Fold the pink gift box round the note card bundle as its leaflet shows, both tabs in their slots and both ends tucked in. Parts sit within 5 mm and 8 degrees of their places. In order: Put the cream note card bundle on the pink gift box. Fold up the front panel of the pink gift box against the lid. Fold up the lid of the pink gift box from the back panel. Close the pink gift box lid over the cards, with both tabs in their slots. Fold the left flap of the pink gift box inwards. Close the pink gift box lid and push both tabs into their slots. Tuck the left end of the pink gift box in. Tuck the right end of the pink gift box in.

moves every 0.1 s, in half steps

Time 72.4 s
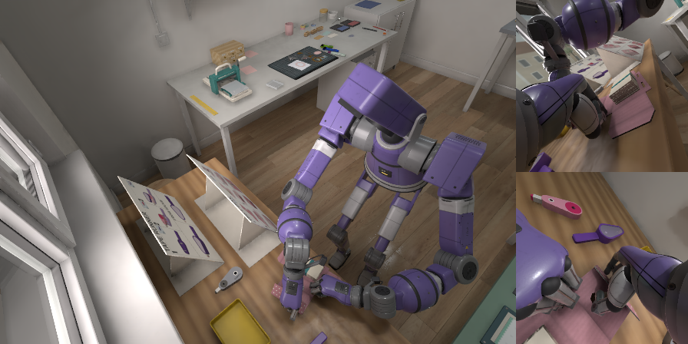C547 R508745333504599513473514405023t517521607i516575609m506543574r490540566e516714421 L525748343443582512573556461000t521456580i517450625m506456574r490460566e636729352

Ri502492497m500500501
R504500502
Ri501492498
hold
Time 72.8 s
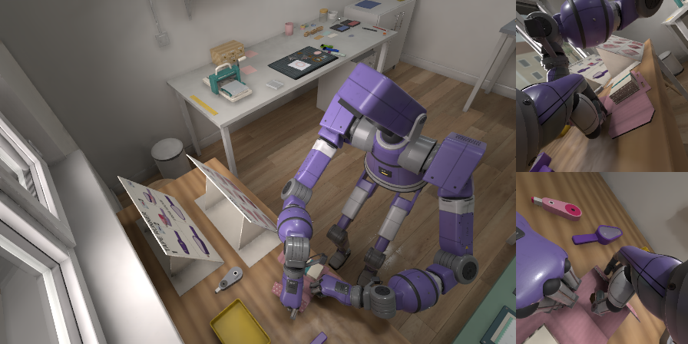C547 R508744333504599513473513405022t517521607i517574607m506543574r490540566e516714421 L525748343444582512573556461000t521456580i517450625m506456574r490460566e636729352

hold
hold
hold
R507490508
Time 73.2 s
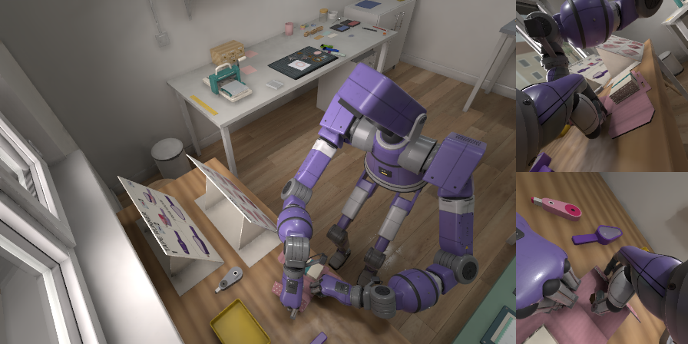C547 R508744333504599513473513405021t517521607i517573607m506543575r490540566e516714421 L525748343444582512573556461000t521456580i517450625m506456574r490460566e636729352

R510478516
R512474521
R513478524
R514480528e483498519
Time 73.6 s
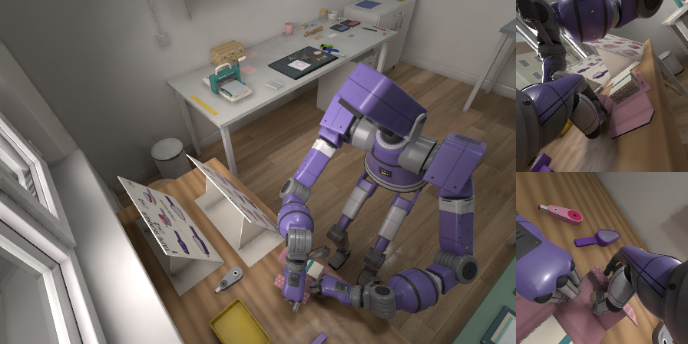C547 R510738336503599513473513405020t517521607i517570607m506543575r490540566e514714423 L525748343443582512573556461000t521456580i517450625m506456574r490460566e636729352

R510484531e476494524
R507490532500502500500i500497500e479500526
R506494529i500499501
R504498520500500500500i500501501
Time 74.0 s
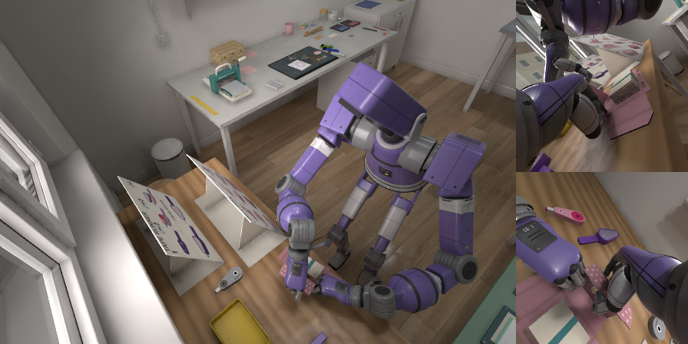C547 R512735343503599512472512405019t517521607i517568607m506543575r490540566e510715428 L525748343443582512573556461000t521456580i517449625m506456574r490460566e636729352

R498500504i500501501
R482510487498500499500i500502501 Li499497500
R464516477496500500500 L499508497
R455516479495504502500i500502500 L503494499499498497500
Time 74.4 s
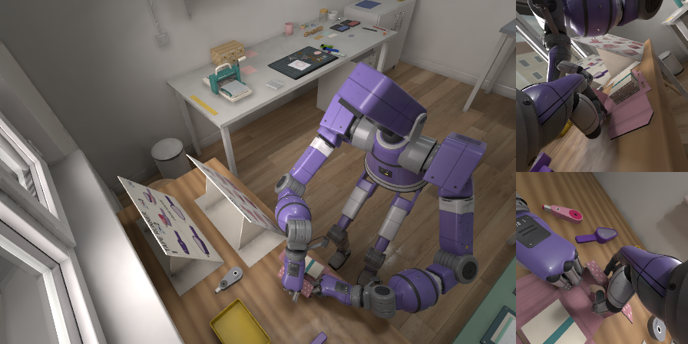C547 R508737341503599511472511405020t517521607i517571608m506543575r490540566e510714428 L525748343444582512573556461000t521456580i517449625m506456574r490460566e636729352

R454512486495506502500i499502500 L512480503499496497500i500498500
R466510493 L535478514501488494500i500499500
R479508497 L558488522502482490500i500501500
R492504498 L564500525504482491500
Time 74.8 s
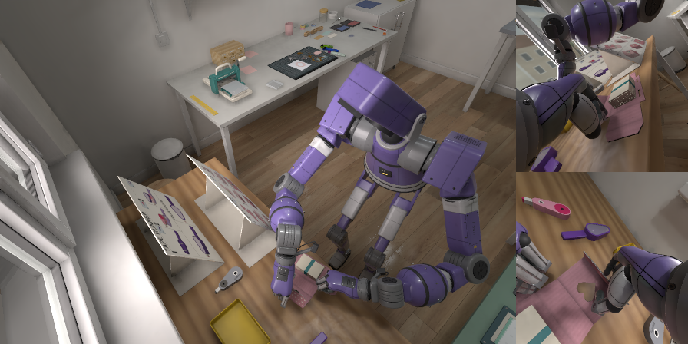C547 R501739339503600508470509405021t517521607i516573608m506543575r490540566e509714428 L532745345447584508579552467000t521456580i517452624m506456574r490460566e645727351

R498502499500502500500 L556512521503484493500
L534522513502490495500
L513524506
L504516502i500501500
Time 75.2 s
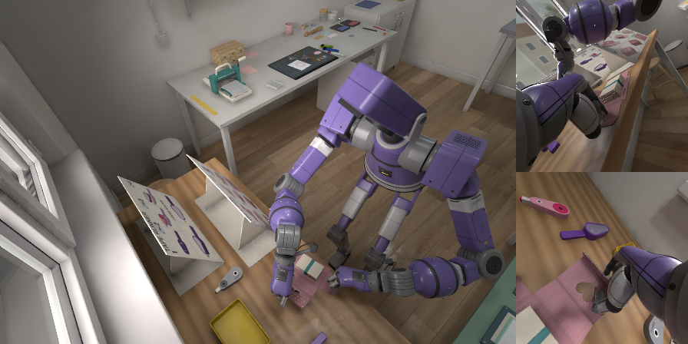C547 R500739339503600508469509405021t517521607i516573608m506543575r490540566e509714428 L540748348449586505583550475000t521456580i517451625m506456574r490460566e655727354

hold
hold
R508492510500504500500
R516482518500506500500 Li501503499
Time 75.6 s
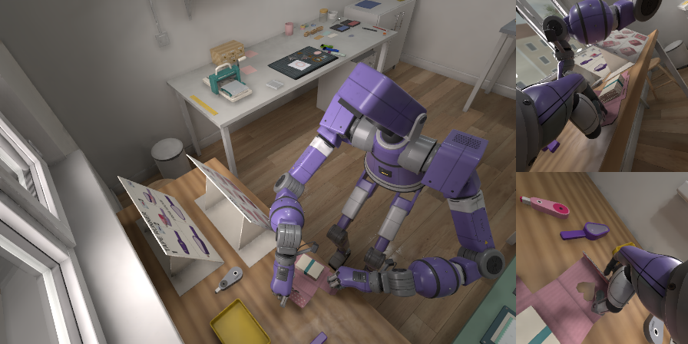C547 R501739340503600508468509406021t517521607i516573608m506543575r490540566e509714429 L540748348449586505583550475000t521456580i517450625m506456574r490460566e655727354

R517484521 Li501503499
R514492517500502500500 Li501504499
R511500514 Li500503499
R508506510 Li500503499
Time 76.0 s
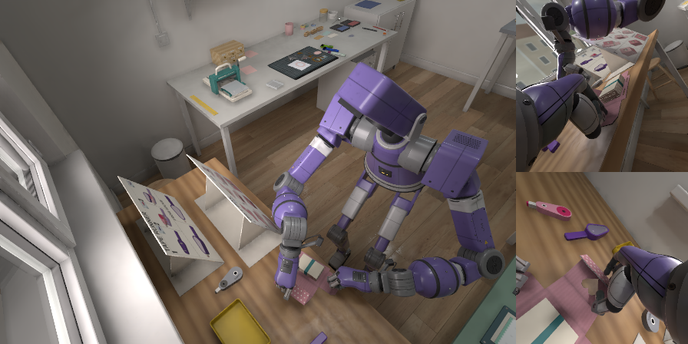C547 R504736344503600508466508406022t517521607i516574608m506543575r490540566e509716432 L540748348449586505583551475000t521456580i517450625m506456574r490460566e655727354

L500512500i500504498
R500504500 Li501505498
R493500490i500499499
R488502483 Li500502499
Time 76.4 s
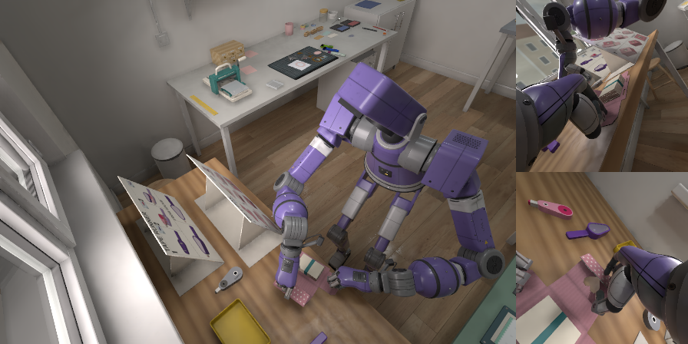C547 R505737344503600508466509406022t517521607i516573608m506543575r490540566e509716432 L540748348449586505582551475000t521456580i517450625m506456574r490460566e655727354

R480510476500496500500 Li500503499
R475518473500494500500
R482514481500494500500 Li501508498
Li501508497
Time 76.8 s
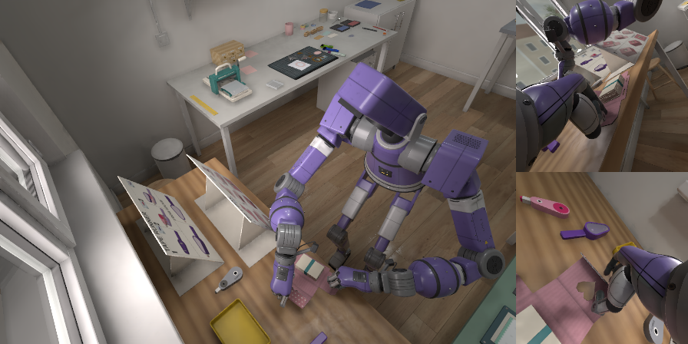C547 R501739339503600509469509405021t517521607i517572607m506543575r490540566e509714428 L540748348449586505582551475000t521456580i517450625m506456574r490460566e655727354

Li501509497
Li501508497
hold
L500512500i501508497
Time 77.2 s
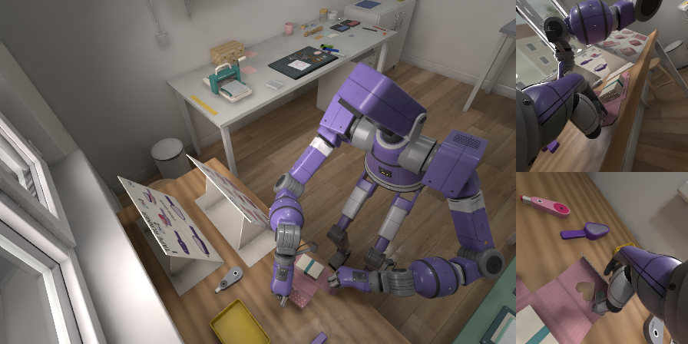C547 R500739339503600508469509405021t517521607i517572607m506543575r490540566e509714429 L540748348449586505582551475000t521456580i517452625m506456574r490460566e655727354

R500502500500502500500t499497500i499503501 Li501505498
R502508505500504500500t498491504i498508505
R504514511500506500500t498487511i498514513
R503508512t499487514i499510513
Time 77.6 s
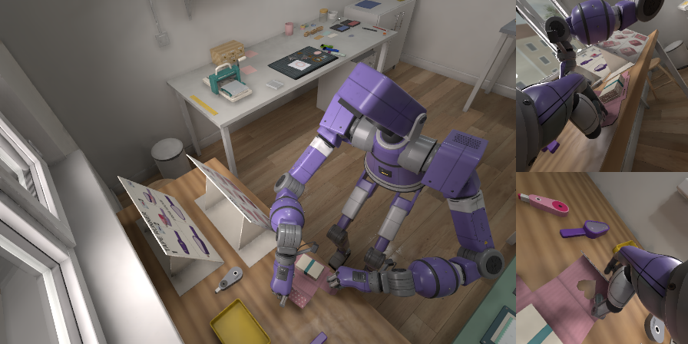C547 R501741340503600508467509406033t515514611i515581614m506543575r490540566e509715430 L540748348449586505582551475000t521456580i517453624m506456574r490460566e655727354

R503500512500502500500t499492510
R505496513t498497504i500502503
R508492517i500502501m500500499
R510478522t501500500
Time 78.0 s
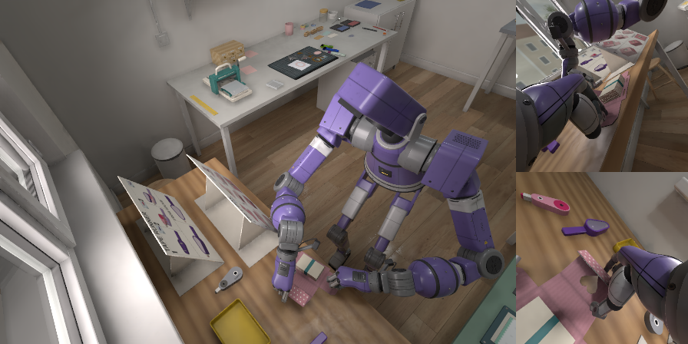C547 R502740344503600508466508406044t513506621i515588622m506543575r490540566e509716432 L540748348449586505582551475000t521456580i517453624m506456574r490460566e655727354

R516468527
R522474534500500500500
R526482540497500501500 Li501504499
R526480540495500502500
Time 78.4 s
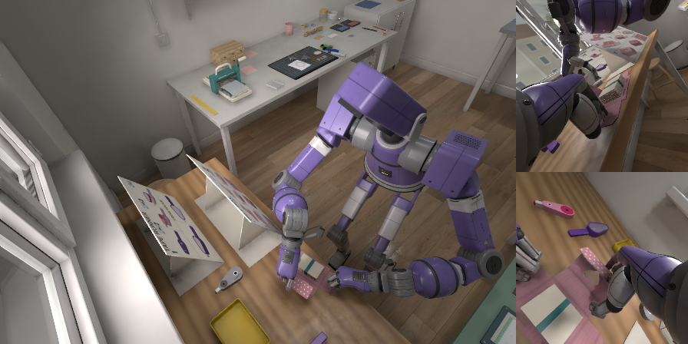C547 R507734351502600506466507406045t515506621i515589622m506543574r490540566e508718437 L540748348449586505582551475000t521456580i517453624m506456574r490460566e655727354

R526476540493500501500t499500500m500500501
R528474544490500502500i501498500
R531480547489500504500t499500500e493512543 Li500505498
R535492549487500505500t501500500
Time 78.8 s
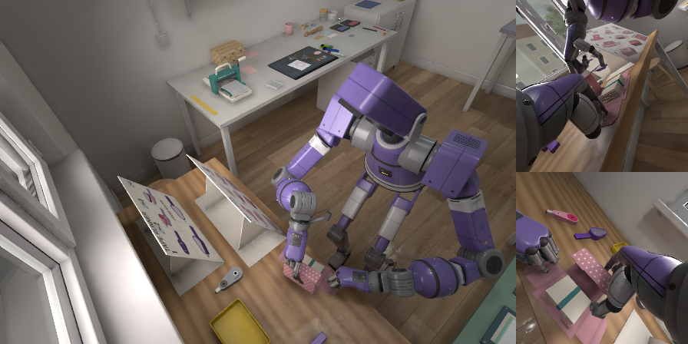C547 R512729359500600500465500406045t514506621i515589622m506543575r490540566e507721446 L540748348449586505582551475000t521456580i518452625m506456574r490460566e655727354

R536502547484500506500t501500500 Li500504498
R533512544484500506500i500497500 Li500503499
R531518538485500504500
R528524535487500505500
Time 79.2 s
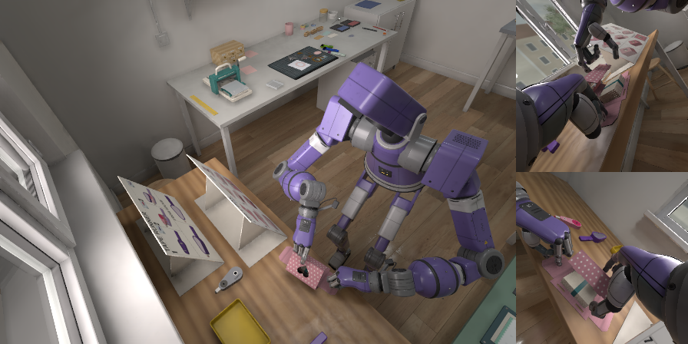C547 R520731370495599486466485407045t515506621i515588622m506543575r490540566e509727459 L540748348449586505582551475000t521456580i517452625m506456574r490460566e655727354

R523526530487500505500
R518524524489498504500 Li500504498
R513522519492498503500i499498500
R509516513t498500500
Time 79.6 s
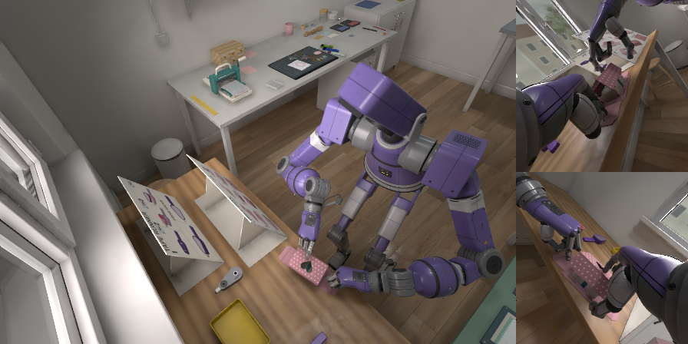C547 R524735375492597477467476409044t515506621i515588622m506543575r490540566e513730471 L540748348449586505582551475000t521456580i517452624m506456574r490460566e655727354

R507514508t499500500
R505510504i500499500
R503508503 Li500504498
hold
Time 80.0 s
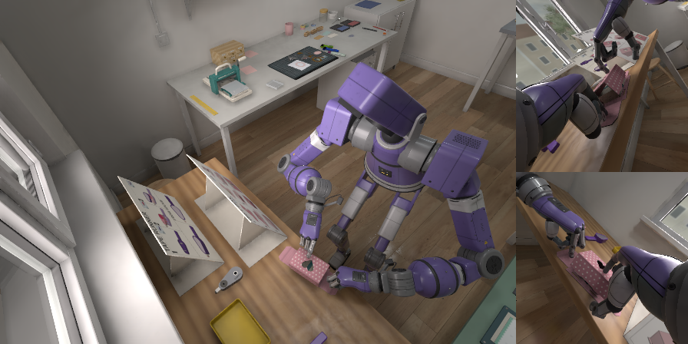C547 R525738377492597477467476409044t514506621i514587622m506543575r490540566e514731473 L540748348449586505582551475000t521456580i517453624m506456574r490460566e655727354

Li500503498
Ri501500500
hold
Li500502499
hold
Li500501499
Li500500499
Ri500501500
R502502501 Li500499500
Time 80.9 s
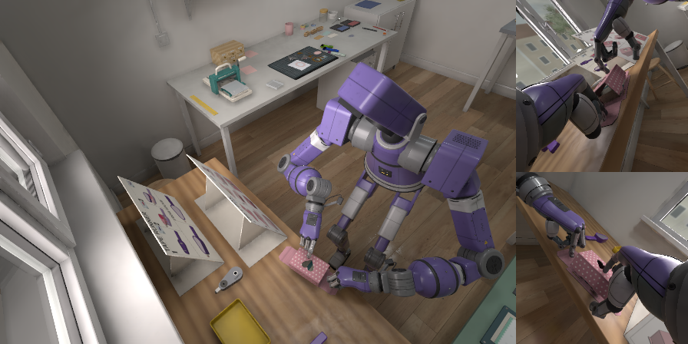C547 R525738377492597477467476409044t514506621i515588622m506543575r490540566e514731473 L540748348449586505583551475000t521456580i517452624m506456574r490460566e655727354

R503504503
R503506503 Li499498500
R503504503i500499500 Li499498500
Li499497500
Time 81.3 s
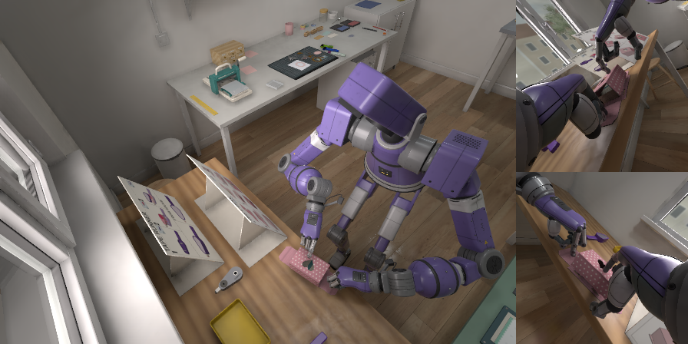C547 R526738378492597477467476409045t514506621i515589622m506543575r490540566e514731474 L540748348449586505583550475000t521456580i517452625m506456574r490460566e655727354

R500502500 Li499497500
Li499497500
Ri500498500 Li499497500
Li499496500
hold
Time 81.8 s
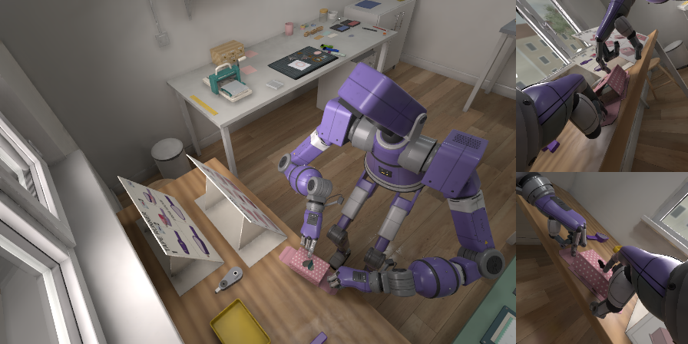C547 R526738378492597477467476409045t514506621i515589622m506543575r490540566e514731474 L540748348449586505583550475000t521456580i517451625m506456574r490460566e655727354

hold
R500502500 Li499496501
R502504501
R501504503 Li499496501
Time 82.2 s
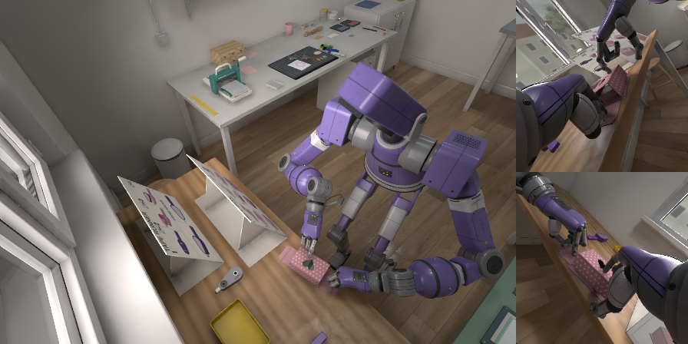C547 R526739378492597477467476409044t514506621i515588622m506543575r490540566e515731475 L541748348449586505583550475000t521456580i517450625m506456574r490460566e655727354

R501504503i501498501 Li499495501
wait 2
Ri500499500
Li499495501
hold
Ri499500500
hold
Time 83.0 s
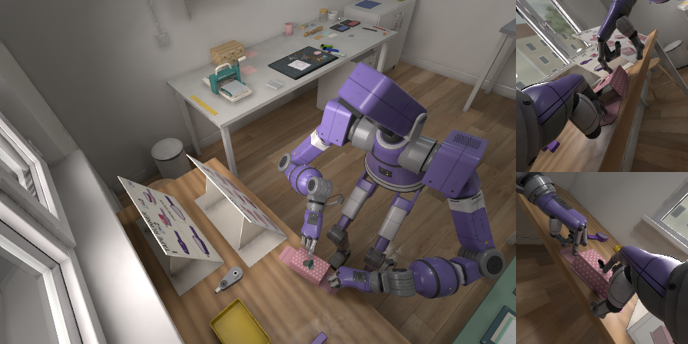C547 R527739378492597477467476409044t514506621i515587623m506543575r490540566e515731475 L541748348449586505583550475000t521456580i517450625m506456574r490460566e655727354

Rt499500500
hold
Ri500500499
Rt501499500
hold
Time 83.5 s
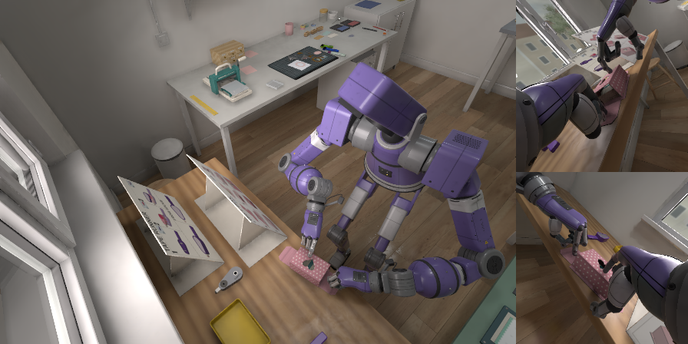C547 R527739378492597477467476409044t514506621i515588622m506543575r490540566e515731475 L541748348449586505583550475000t521456580i517450625m506456574r490460566e655727354

R499502497i501500500
R497502497t499500500
Rt499500500
Rt500501500
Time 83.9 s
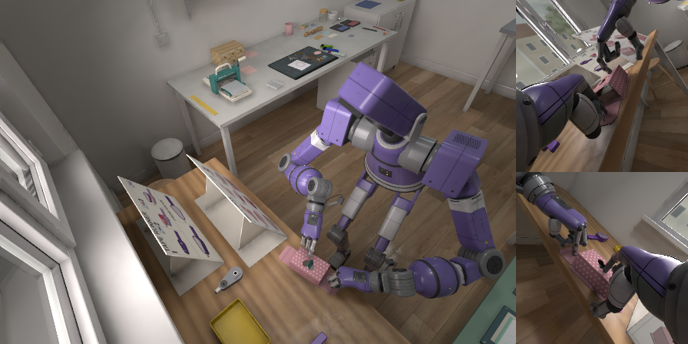C547 R526739378492597477467476409045t514505621i515588622m506543575r490540566e515731475 L541748348449586505583550475000t521456580i517450625m506456574r490460566e655727354

Rt501500500i500500501
hold
hold
hold
hold
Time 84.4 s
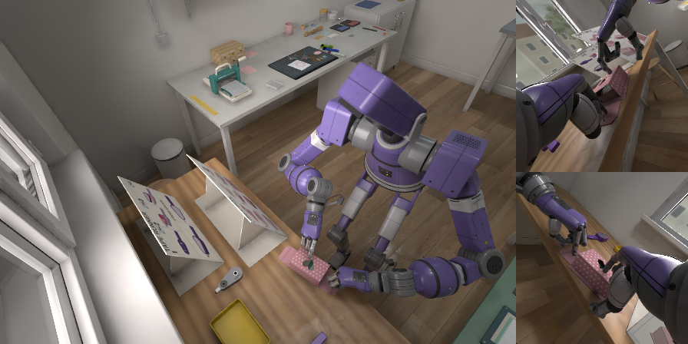C547 R526739378492597477467476409045t515506621i515588623m506543575r490540566e515731475 L541748348449586505583550475000t521456580i517450625m506456574r490460566e655727354

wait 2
R498504499t499500500
R498506499
hold
R500504500i499500499
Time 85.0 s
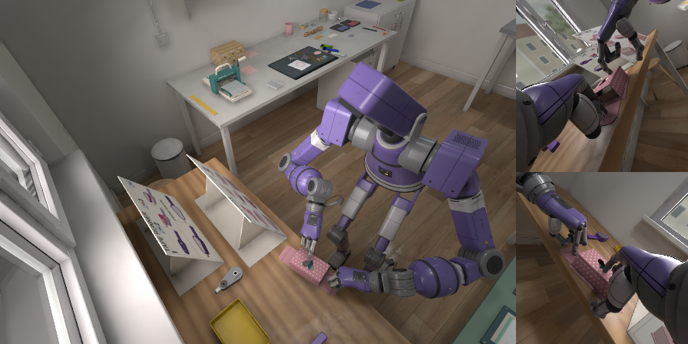C547 R526739378492597477467476409045t514506621i515588623m506543575r490540566e515731475 L541748348449586505583550475000t521456580i517450625m506456574r490460566e655727354

hold
hold
hold
R494484493500504496500 L499484497502504501500i499496501
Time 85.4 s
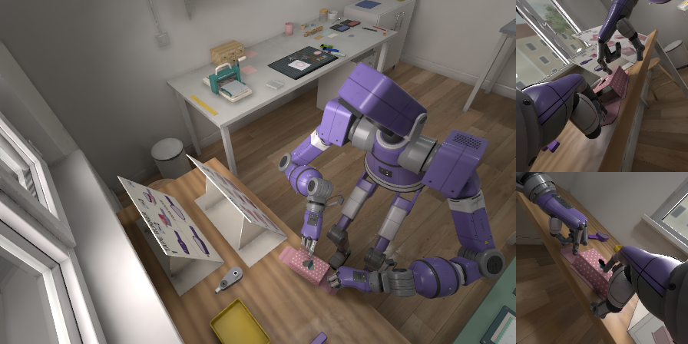C547 R526740378492597477467476409045t514506621i515589621m506543575r490540566e515731476 L541748348449586505583550475000t521456580i517449625m506456574r490460566e655727354

R489468486500510491500 L503458493506510505500
R483468475499518482500 L513440482513522515500i500499500
R477474463499524473500i501500501 L523436473520532523500i500503499
R473482459498526471500 L521448472520530524500
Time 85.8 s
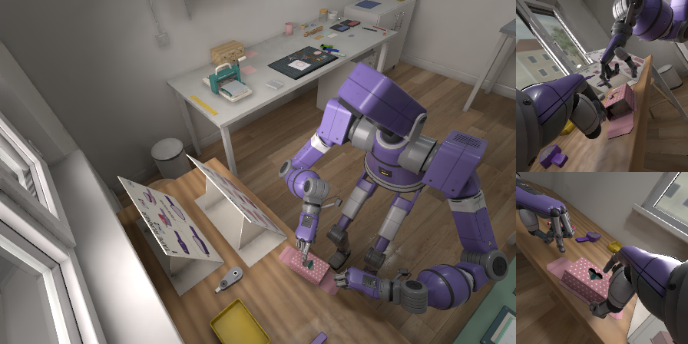C547 R522733371504597477450482415045t514506621i515588622m506543575r490540566e515732466 L544735345442578524571563467000t521456580i517453624m506456574r490460566e655724351

R474490462497526472500 L514466480515524520500
R477492468497524477500t501500500e506500463 L507480490510514511500
R484494477498516481500e501498474
R492498490498508490500
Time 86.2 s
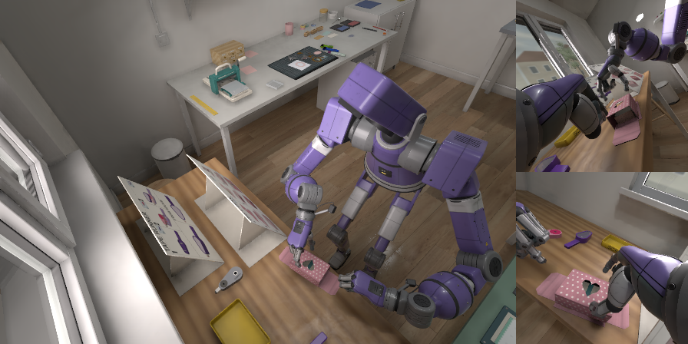C547 R519732365517595474436490424045t515506621i515588622m506543575r490540566e516733458 L545732343439572533563569466000t521456580i517453624m506456574r490460566e652725350

R497500497t499500500
hold
hold
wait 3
R501500503
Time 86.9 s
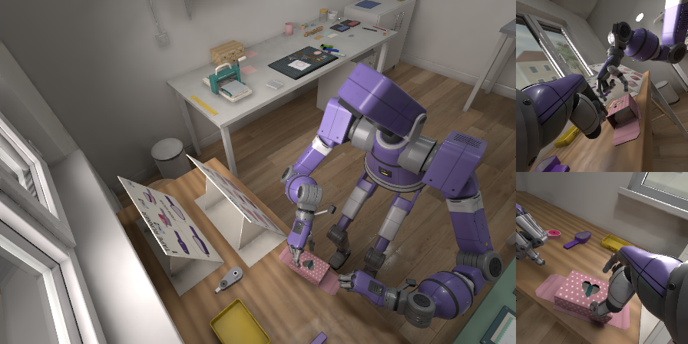C547 R519732365516595473436490424044t514506621i515588622m506543575r490540566e517733457 L545732343439572533563569466000t521456580i517453624m506456574r490460566e652725350

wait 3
Rt500499500i500501500
Rt500495502i501505502m500501511r500499505
Rt501489503i503510503m499510532r499501525
Rt503486502i505514502m498538547r498527550
